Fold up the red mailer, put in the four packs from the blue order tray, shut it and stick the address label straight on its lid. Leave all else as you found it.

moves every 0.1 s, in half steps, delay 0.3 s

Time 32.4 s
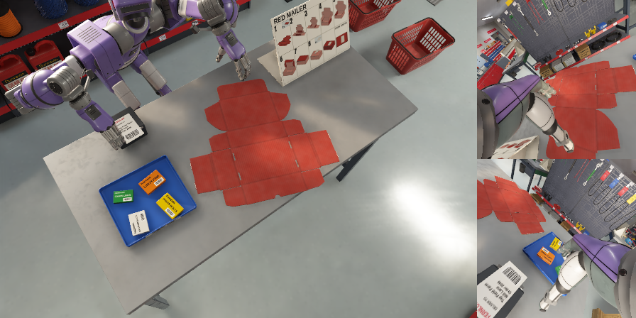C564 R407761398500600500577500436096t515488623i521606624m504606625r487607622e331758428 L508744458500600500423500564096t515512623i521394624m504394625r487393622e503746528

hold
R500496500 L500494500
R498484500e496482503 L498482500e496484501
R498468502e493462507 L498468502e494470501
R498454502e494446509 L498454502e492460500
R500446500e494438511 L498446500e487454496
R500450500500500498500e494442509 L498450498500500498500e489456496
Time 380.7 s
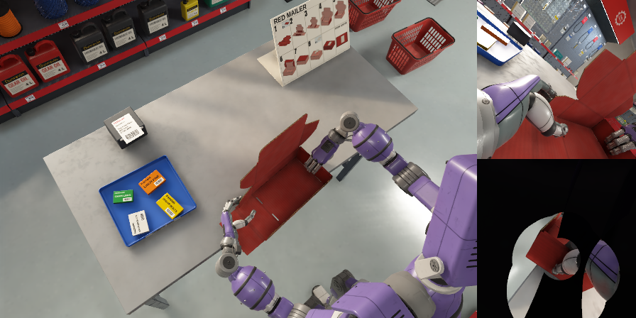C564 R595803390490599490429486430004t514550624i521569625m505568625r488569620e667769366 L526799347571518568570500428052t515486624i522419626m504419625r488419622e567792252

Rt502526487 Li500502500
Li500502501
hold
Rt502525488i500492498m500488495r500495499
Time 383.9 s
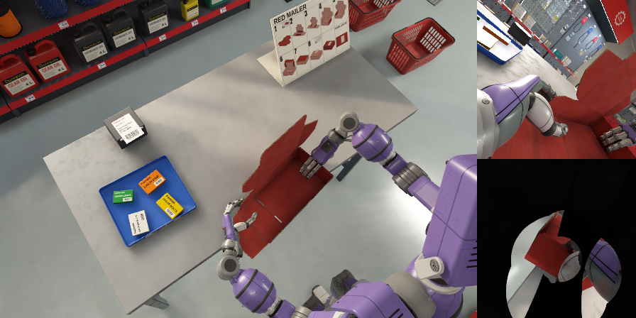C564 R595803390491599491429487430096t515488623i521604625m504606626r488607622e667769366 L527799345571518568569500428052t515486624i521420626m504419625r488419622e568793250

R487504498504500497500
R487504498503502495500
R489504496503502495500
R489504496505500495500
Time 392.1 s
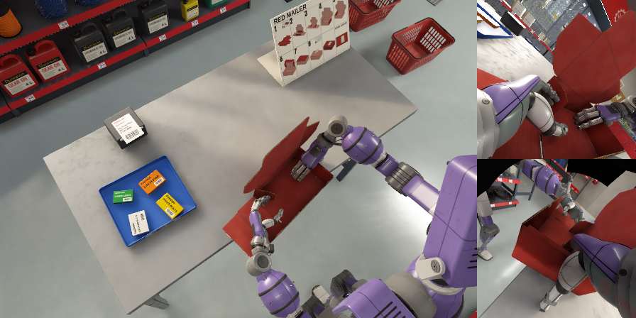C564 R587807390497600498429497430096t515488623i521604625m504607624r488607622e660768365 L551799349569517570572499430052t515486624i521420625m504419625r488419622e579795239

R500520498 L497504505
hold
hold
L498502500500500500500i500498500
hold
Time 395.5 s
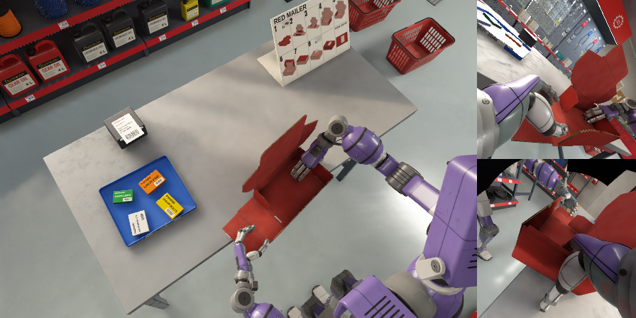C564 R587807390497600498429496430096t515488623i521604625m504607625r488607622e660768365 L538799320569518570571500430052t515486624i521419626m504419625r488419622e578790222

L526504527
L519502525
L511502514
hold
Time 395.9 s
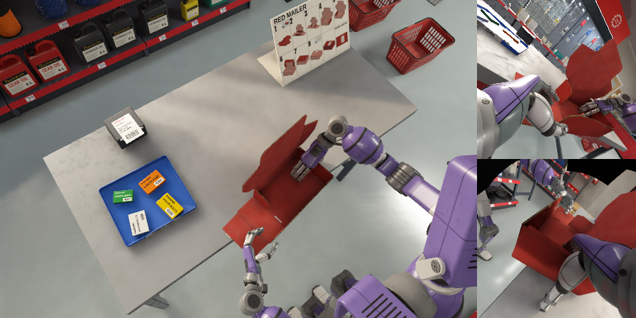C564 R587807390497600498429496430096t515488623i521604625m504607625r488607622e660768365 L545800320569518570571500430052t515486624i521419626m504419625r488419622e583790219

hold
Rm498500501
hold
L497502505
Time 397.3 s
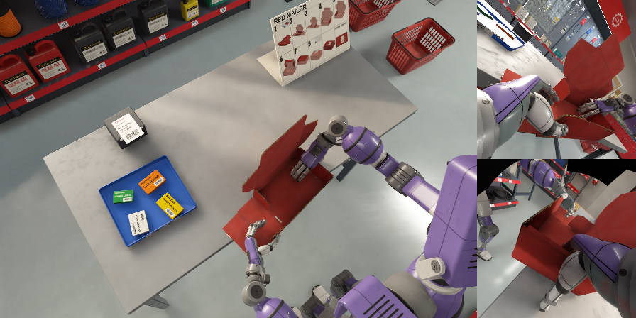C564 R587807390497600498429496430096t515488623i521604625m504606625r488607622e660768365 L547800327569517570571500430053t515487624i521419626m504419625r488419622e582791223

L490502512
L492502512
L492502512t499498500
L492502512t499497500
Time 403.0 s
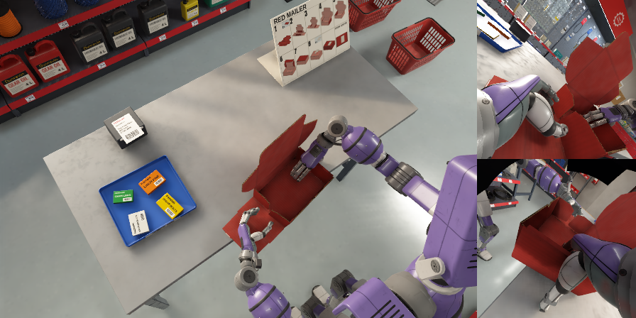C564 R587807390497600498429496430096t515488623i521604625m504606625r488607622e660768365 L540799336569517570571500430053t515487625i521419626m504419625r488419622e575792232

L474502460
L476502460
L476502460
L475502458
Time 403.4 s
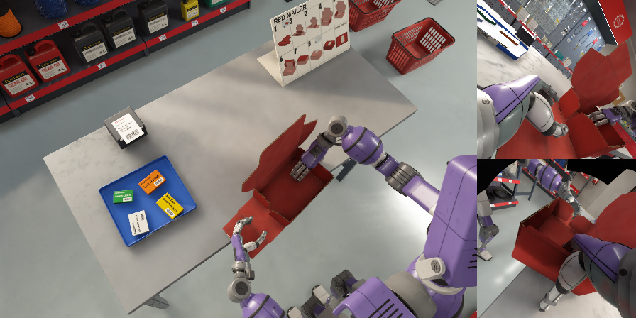C564 R587807390497600498429496430096t515488623i521604625m504606625r488607622e660768365 L534799328569517570571500430053t515487625i521419626m504419625r488419622e573791228

L477502456
L477500456
L479498455
L479498457
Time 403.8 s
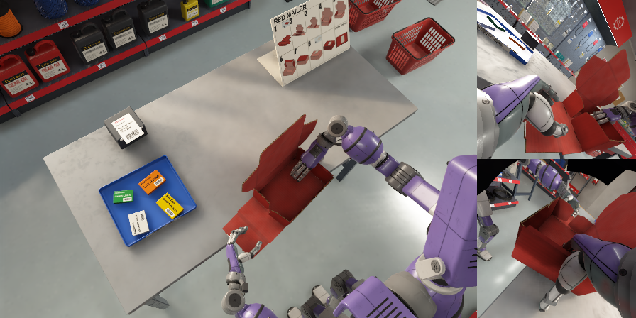C564 R587807390497600498429496430096t515488623i521604625m504606625r488607622e660768365 L530800319569517570571500430053t515487625i521419626m504419625r488419622e572789224

L481506457
L482514459502500498500
L485526464503500495500
L489534474505500495500
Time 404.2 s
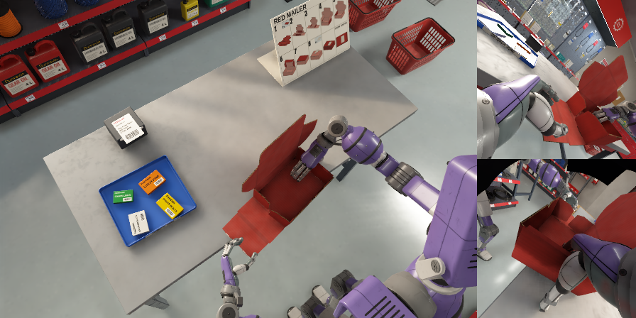C564 R587807390497600498429496430096t515488623i521604625m504606625r488607622e660768365 L526799309569517570571500430053t515487625i521419626m504419625r488419622e572787219

L493546485505500495500
Rm498502501 L497552496505500495500
L501552504503500495500
L506548509503500495500
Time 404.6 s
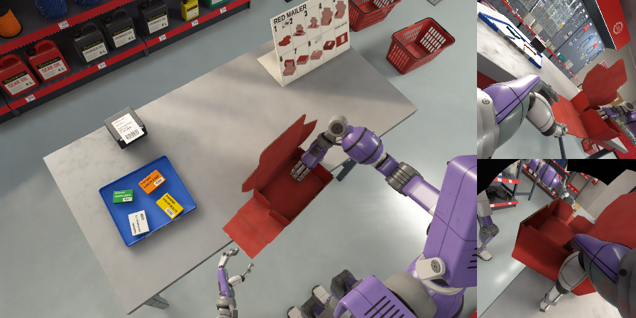C564 R587807390497600498429496430096t515488623i521604625m504606625r488607622e660768365 L523803301569514571571500430053t515487625i521419626m504419625r488419622e572787219

L516534519
L524522530
L529510535
L530504537
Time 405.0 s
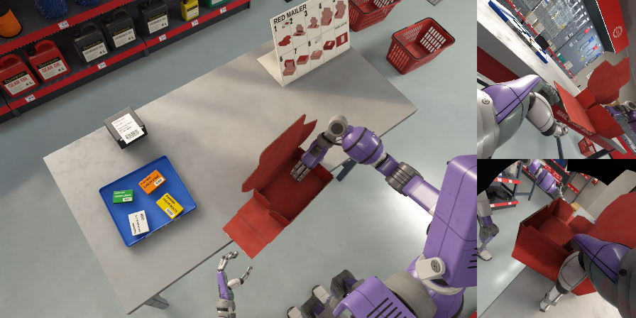C564 R587807390497600498429496430096t515488623i521604625m504606625r488607622e660768365 L523814301570509571571500430053t515487625i521419626m504419625r488419622e571789224

L526502529
L518502521
L510500510
hold
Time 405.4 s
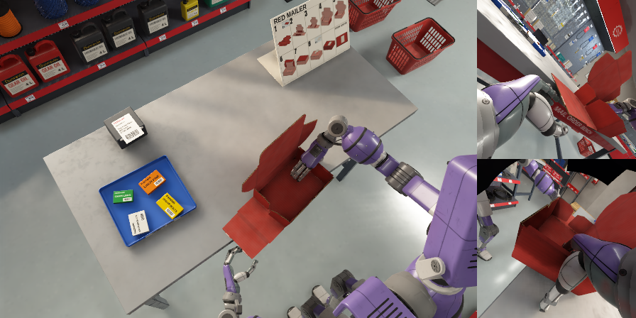C564 R587807390497600498429496430096t515488623i521604625m504607625r488607622e660768365 L529816308570509571571500430053t515487625i521419626m504419625r488419622e575791227

L498502502
hold
Lt500503500i500498500m500498500r500497500
Rm498501501 L500498498t500506500i500494500m500494500r500494500
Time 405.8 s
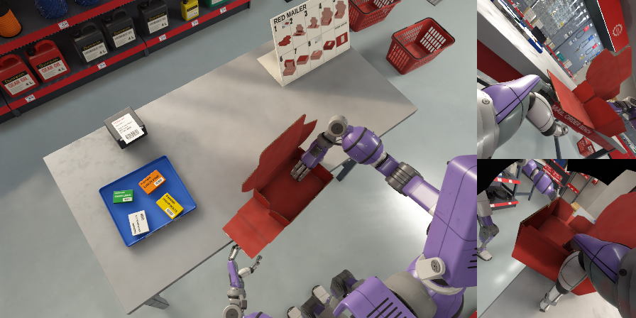C564 R587807390497600498429496430096t515488623i521604625m504607625r488607622e660768365 L532816310570509571571500430053t515487625i521419626m504419625r488419622e577792227

L502494498
L504492497
L504492497502500502500
L503490495
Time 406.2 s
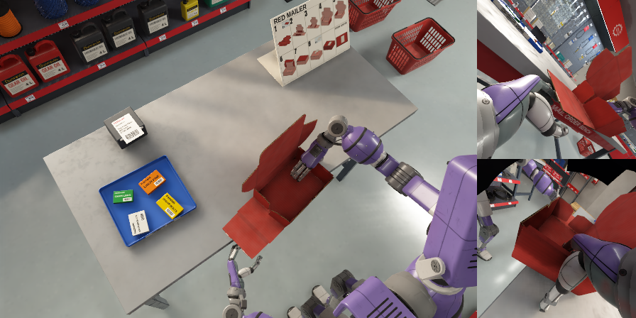C564 R587807390497600498429496430096t515488623i521604625m504607625r488607622e660768365 L532816310570509571571500430058t515489625i521417626m504417625r488416622e577792227

L501490496
L500490498502500502500
L498490502503500505500
L498488502503502505500
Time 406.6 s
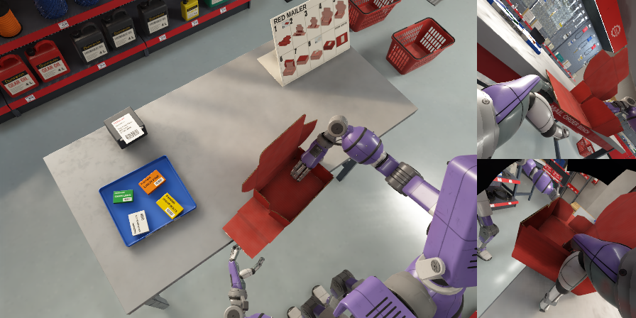C564 R587807390497600498429496430096t515488623i521604625m504607625r488607622e660768365 L533814309570509571571501430064t515492625i521414626m504413625r488413622e579791226

L498488502503502505500
L498488502505500505500
L498490502505500503500
L498490500505500503500
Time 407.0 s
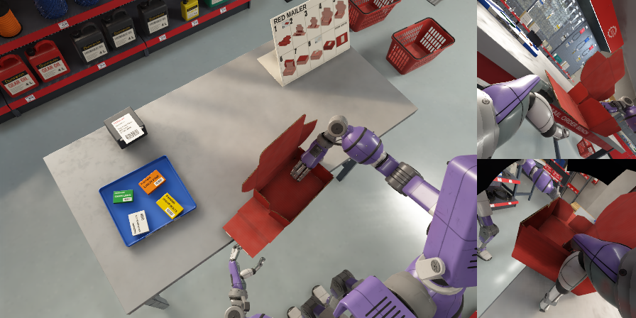C564 R587807390497600498429496430096t515488623i521604625m504607625r488607622e660768365 L533812309570509571571504430064t515492625i521414626m504413625r488413622e579791225

L496488503503500505500i499500499
L498488502503502505500
L498488502505502505500
L498488502505500505500
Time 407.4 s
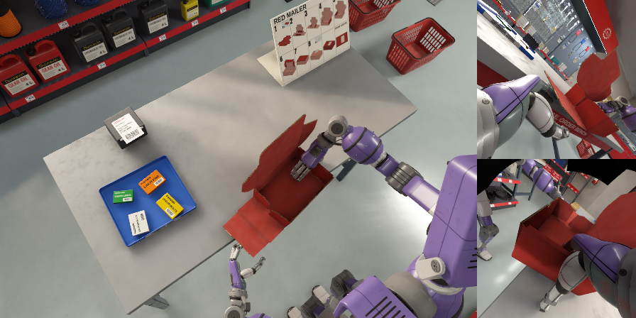C564 R587807390497600498429496430096t515488623i521604625m504607625r488607622e660768365 L533809309570509571571509430064t515492625i521414626m504413625r488413622e579791225

L499490504505500505500i501499500
Rm498501502 L499490504505502507500
L499490506505502507500i501499501
L499488506505500507500
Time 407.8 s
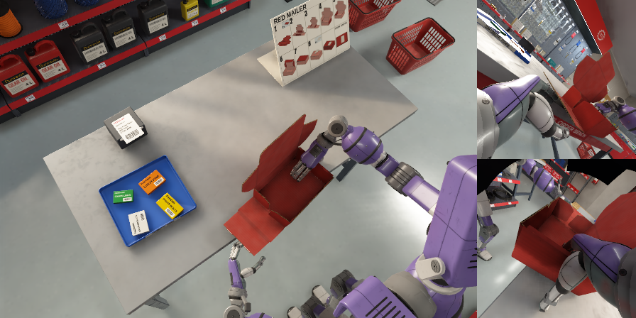C564 R587807390497600498429496430096t515488623i521604625m504607625r488607622e660768365 L533806310570510571570514430064t515493625i520414625m504413625r488413622e579792226

L499488506505500507500
Rm498501501 L499490506505502507500i501499500
L499490506505502507500
L499490506506502509500
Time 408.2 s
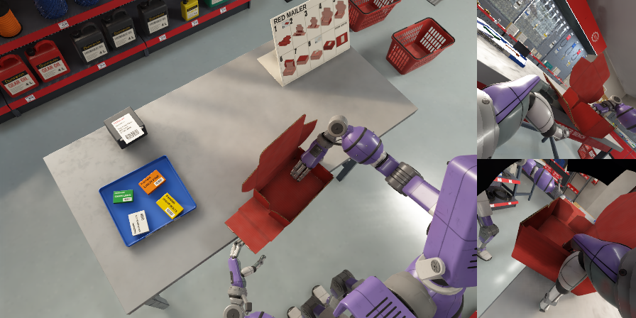C564 R587807390497600498429496430096t515488623i521604625m504606626r488607622e660768365 L533804310570511571568520430064t515493625i521414626m504413625r488413622e579792227

L499490506506502509500
L502490508506500509500
Rm498501500 L502490508506500509500i501498500
L502490508506502509500
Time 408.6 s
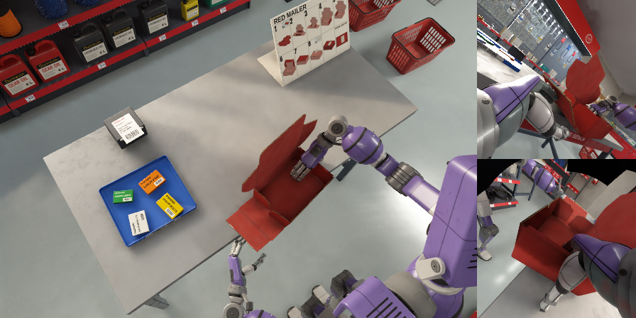C564 R587807390497600498429496430096t515488623i521604625m504606626r488607622e660768365 L534802311570513570566527430064t515493625i521414626m504413625r488413622e579792228

L502492508508502509500
L502492508508502509500
L502492508506502509500
L502492508506502511500
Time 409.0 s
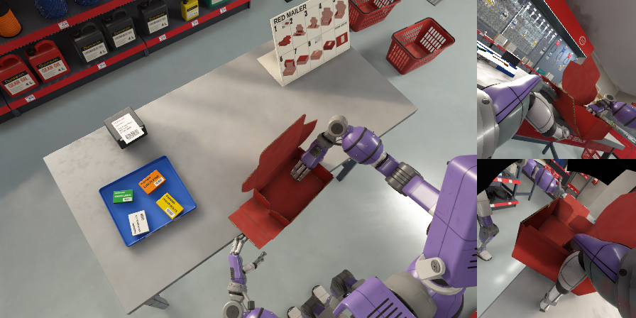C564 R587807390497600498429496430096t515488623i521604625m504607625r488607622e660768365 L534800313569515571563534431064t515493625i521414626m504413625r488413622e579793229

Rm498501502 L502492508506502511500
L502492508506502509500
L502492510508502509500i500498499
L502492510508504511500
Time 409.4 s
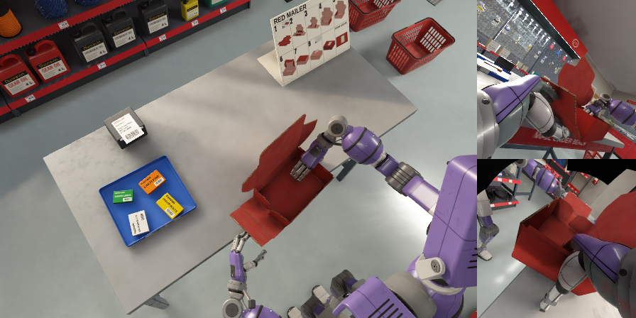C564 R587807390497600498429496430096t515488623i521604625m504607625r488607622e660768365 L535798314569516570560542432065t515493625i521413626m504413625r488413622e579793231

L502492510506504511500
L502492510506502511500i500499500
L502492510506502509500
L502492510506502509500
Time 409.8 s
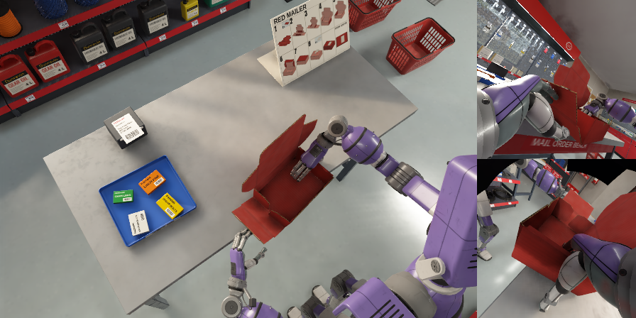C564 R587807390497600498429496430096t515488623i521604625m504606625r488607622e660768365 L535796316569517570555550433065t515493625i521413625m504413625r488413622e578793233

L502492510506502511500i500499501
L502492510506502511500
L502492510506504509500
L502494510506504509500
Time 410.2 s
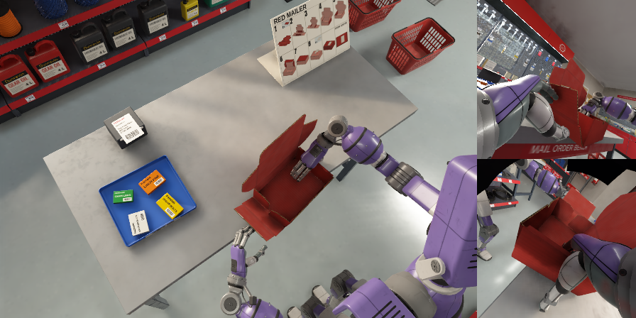C564 R587807390497600498429496430096t515488623i521604625m504606625r488607622e660768365 L536794317569519570550557435065t515493625i521413625m504413625r488413622e577794235

L502494510506502509500
L502494510506502509500
L504494511504502509500
Rm498501501 L504494511504502509500
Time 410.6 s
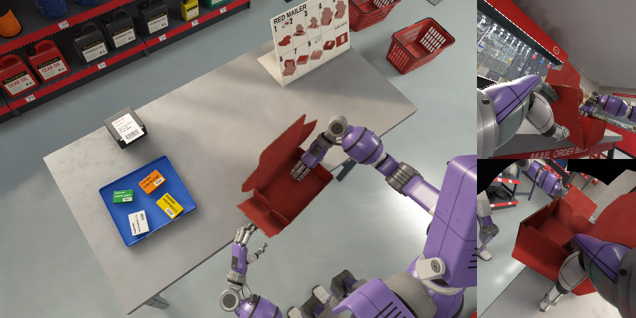C564 R587807390497600498429496430096t515488623i521604625m504606625r488607622e660768365 L537792319569521569544563436065t515493625i521414626m504413625r488413622e576794237

L502494512506502511500i501499499
L502494512506504511500
L504494511504504509500
L504494511504504509500
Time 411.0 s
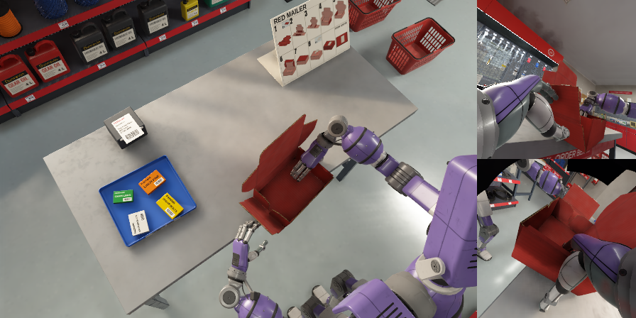C564 R587807390497600498429496430096t515488623i521604625m504606625r488607622e660768365 L538791321568524569539568438065t515493625i521413626m504413625r488413622e576794239

L502494510504504509500
L502494510504502511500
L502496510504502511500i500499501
L502496512504504509500
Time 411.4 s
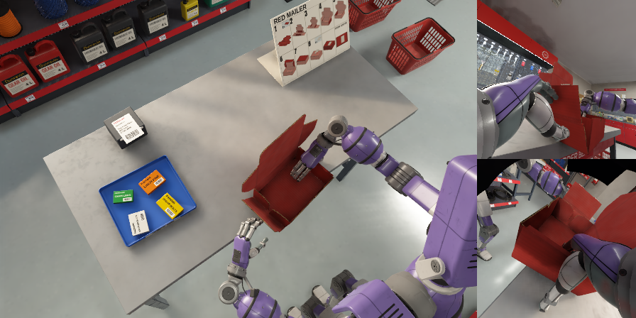C564 R587807390497600498429496430096t515488623i521604625m504606625r488607622e660768365 L539790323568526568532573440065t515493625i521413625m504413625r488413622e574794241

L502496512504504509500
L504496511504504509500
L504496511504504511500
L504496511504504511500
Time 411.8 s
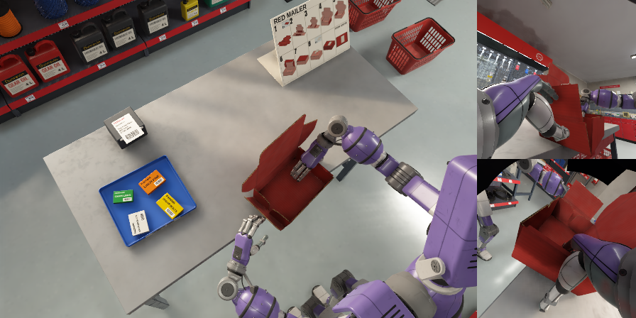C564 R587807390497600498429496430096t515488623i521604625m504607625r488607622e660768365 L539788325567529568525577442065t515493625i521413626m504413625r488413622e573794243

L504496511504502509500i500500499
L504496511504504509500
L505496513504504511500
L502496512502504512500
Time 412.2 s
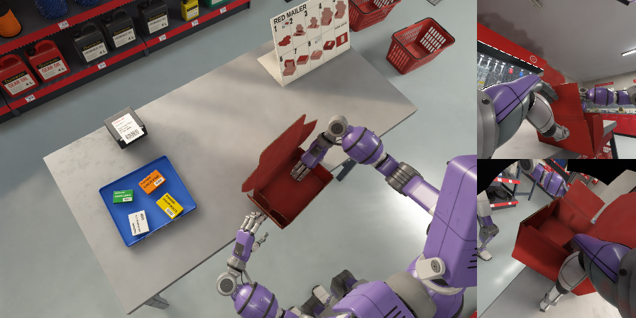C564 R587807390497600498429496430096t515488623i521604625m504606625r488607622e660768365 L540787327567533567517581444065t515493625i521413626m504413625r488413622e572793244

L502496512502504512500
L502496512504504511500i500500501
L503498514504506511500
L505498513504506511500
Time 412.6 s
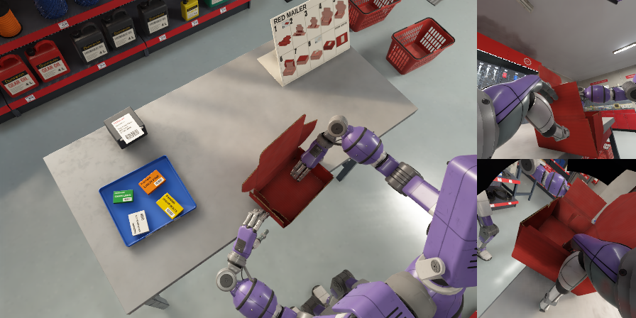C564 R587807390497600498429496430096t515488623i521604625m504607625r488607622e660768365 L541786329566536566509584446065t515493625i521413625m504413625r488413622e570793246

L503498514505506513500
L503498514505504513500
L503498514502504512500
L505498513502506512500
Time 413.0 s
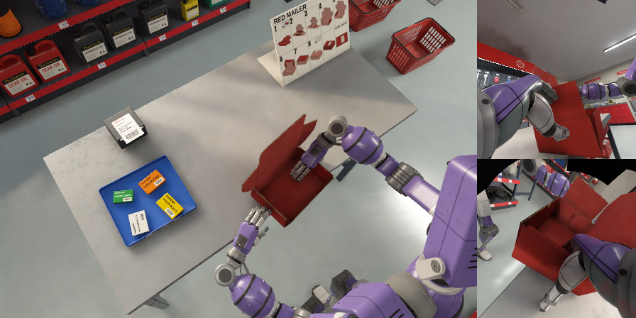C564 R587807390497600498429496430096t515488623i521604625m504607625r488607622e660768365 L542786331565539565500586448065t515493625i521413626m504413625r488413622e568792249

L505496513505506513500
L504498511505506513500
L504498511503506514500i501500499
L504496511502506512500
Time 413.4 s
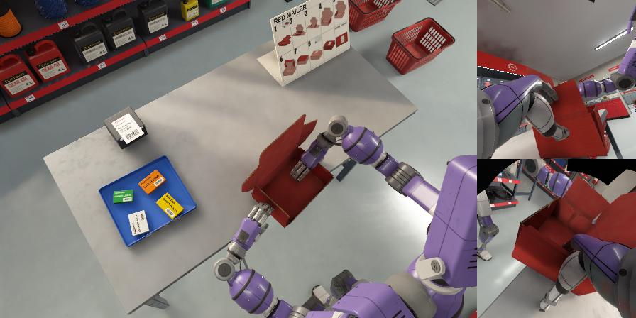C564 R587807390497600498429496430096t515488623i521604625m504607625r488607622e660768365 L543785334563544564490586451065t515493625i521414626m504413625r488413622e566792251

L502496512502506512500
L503496514503506514500
L501496514503506514500
L500496512502506512500i500498501
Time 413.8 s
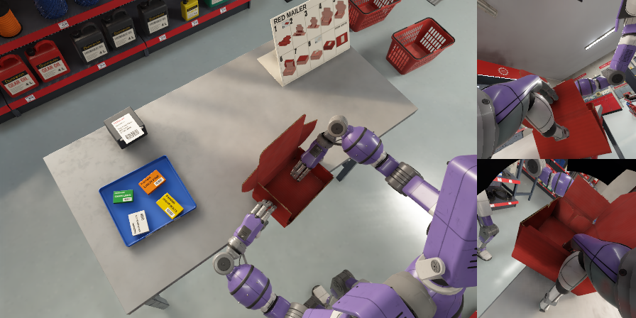C564 R587807390497600498429496430096t515488623i521604625m504607625r488607622e660768365 L544784336562548562480586454064t515493625i521414625m504413625r488413622e564791253

L502498512502506512500
L506498511500506512500
L508498511496506513500i499499500
L507498513496504513500
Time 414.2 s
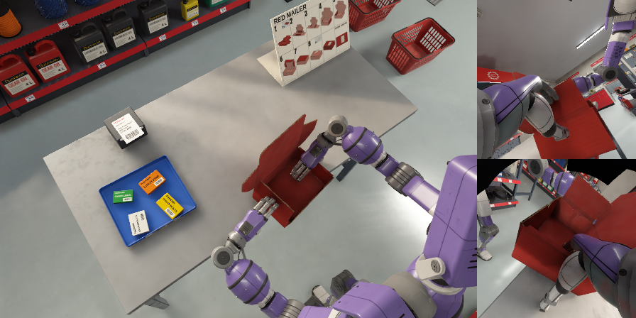C564 R587807390497600498429496430096t515488623i521604625m504607625r488607622e660768365 L545783338560553561469585457064t515493625i522414625m504413625r488413622e561789255

L507500513495504513500
L509500513490502512500
L508500511488500511500
L508500511488498513500
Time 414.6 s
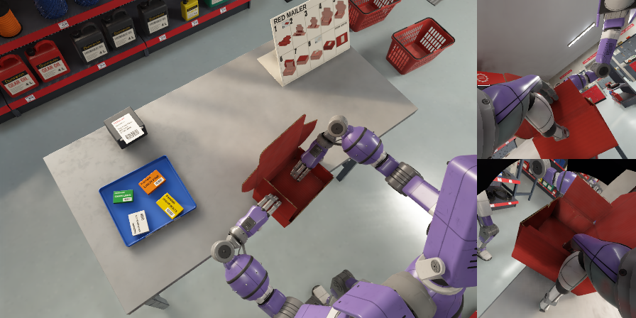C564 R587807390497600498429496430096t515488623i521604625m504606625r488607622e660768365 L546783340557559558460581457064t515493625i521414626m504413625r488413622e559788257

L509502513488500513500
L509502513488500511500
L509502513488500513500
L508504511488500513500
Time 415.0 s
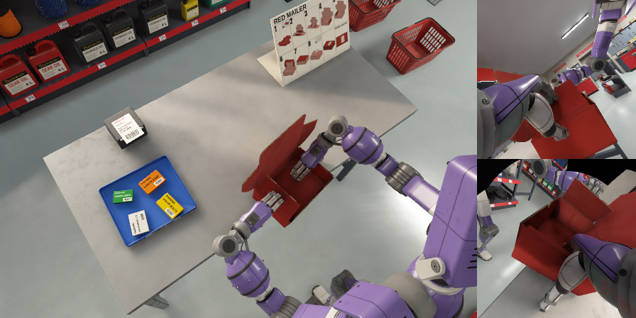C564 R587807390497600498429496430096t515488623i521604625m504606625r488607622e660768365 L548783342552568552452574452064t515493625i521414626m504413625r488413622e557787257

L508504511488500513500
L506506511488500511500i501498499
L506506511490500510500
L506508511490500510500
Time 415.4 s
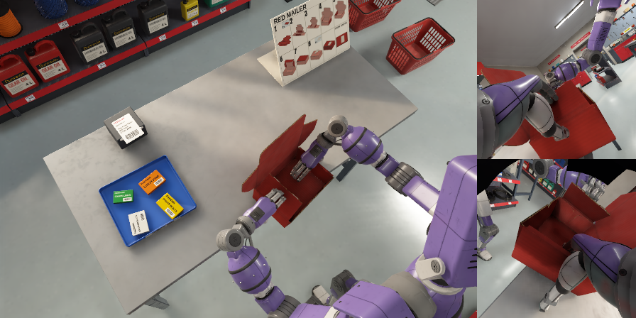C564 R587807390497600498429496430096t515488623i521604625m504606625r488607622e660768365 L550784343545576546446565446064t515493625i521414626m504414625r488413622e555786257

L506510511488500511500i500500501
L506510509488500511500i500501501
L506510509488500513500m500498501
L504510509488500513500
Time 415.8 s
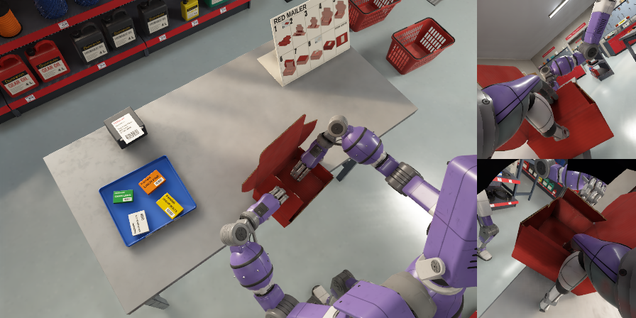C564 R587807390497600498429496430096t515488623i521604625m504607625r488607622e660768365 L551785345539583540442556441065t515493625i521412625m504415625r488413622e553785258

L504510509488500513500
L504510507488500513500m500498501
L505512507488500511500
L503512505488500511500
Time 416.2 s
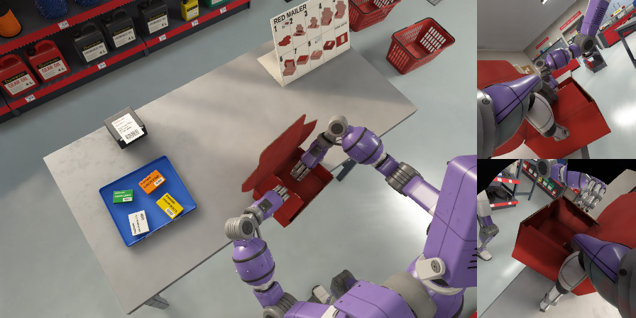C564 R587807390497600498429496430096t515488623i521604625m504607625r488607622e660768365 L552787346532589532437546437064t515493625i521413626m504414625r488413622e551784260

L503512505488500511500m500499500
Rm499500501 L501512506488500511500
L501514504490500510500
L501514504492500510500
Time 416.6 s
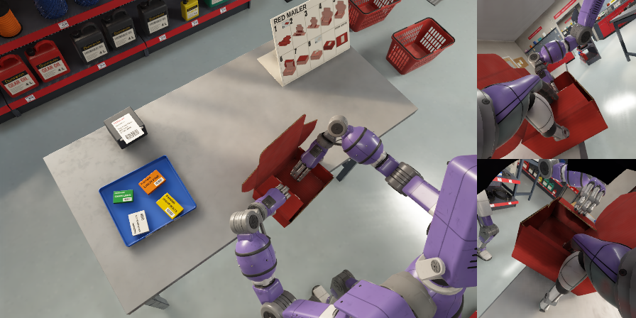C564 R587807390497600498429496430096t515488623i521604625m504607625r488607622e660768365 L553789347525594525434535433065t515493625i521413626m504413626r488413622e550782261

L501514504492500510500
L501514504491500508500m500501500
L501514504491500508500
L501514504491500508500
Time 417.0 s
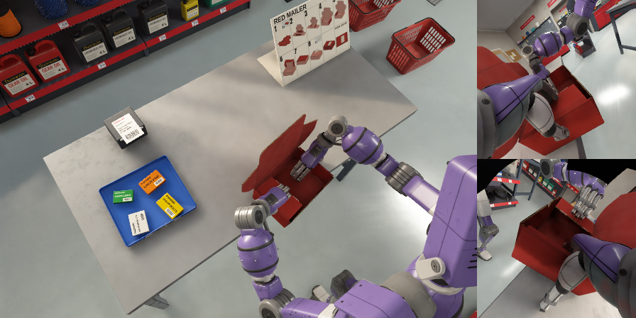C564 R587807390497600498429496430096t515488623i521604625m504607625r488607622e660768365 L553791347517597518432525431065t515493625i521413626m504412626r488413622e548781263

L500512502493500507500
L500508502i499500500m499501500
hold
L498502502498500500500
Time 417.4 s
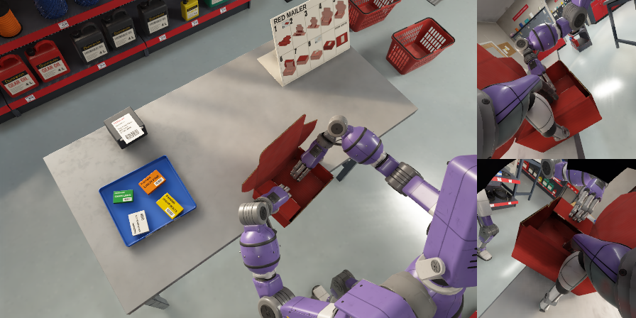C564 R587807390497600498429496430096t515488623i521604625m504607625r488607622e660768365 L554794348511599512431516430065t515493625i521413626m504413625r488413622e548780264

Lm500502500
hold
L496504501i500501499
Rm498500502 L496508501
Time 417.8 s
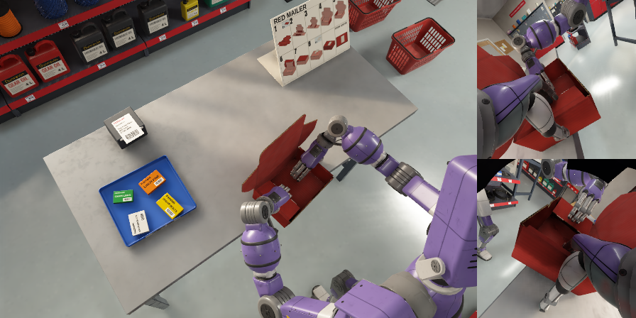C564 R587807390497600498429496430096t515488623i521604625m504607625r488607622e660768365 L554794348510599510430514430065t515493625i521413626m503413625r488413622e547780264

L496512499
L496514499i500500501m500502500
L494516499
L494514499
